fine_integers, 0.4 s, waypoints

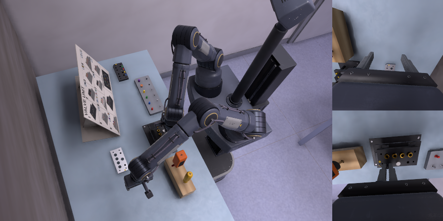R 389 42 113, -1 -1 -100, 0 -100 1, 7. L 617 216 132, 0 0 -100, 100 -1 0, 80. Base. Camera 773 490 1349, -30 -40 -86, -90 42 12
38887,4210,11257,31357,-36,-88,666,61707,21575,13166,-22348,-22079,20,7993,0,0,0

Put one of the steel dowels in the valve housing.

38888,4240,10897,31413,-34,20,0,61702,21534,13238,-22366,-22068,-5,7993,-10,3,3
